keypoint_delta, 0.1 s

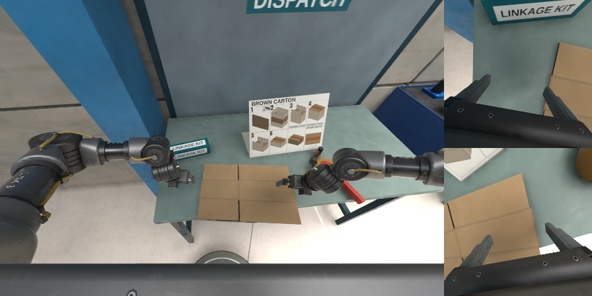R 305 666 315, -13 94 32, 99 15 -6, 109. L -189 673 347, 0 95 31, 100 2 -6, 110. Base. Head 0 52. Camera 1588, 0 78 62, 100 0 0

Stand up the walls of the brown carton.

R500500499 L500499499501501500501501500 B500500500
